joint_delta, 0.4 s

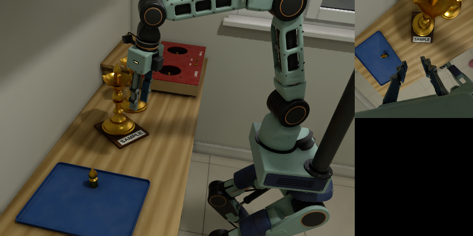R joints -16 14 -3 89 -6 72 39, 517 87 245, 11 -8 -99, -41 -91 3, 47. Torso joints 230. Base. Camera 390 887 739, 0 -82 -57, -99 -6 9

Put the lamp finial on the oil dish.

R478608528391524523496500 B500500500
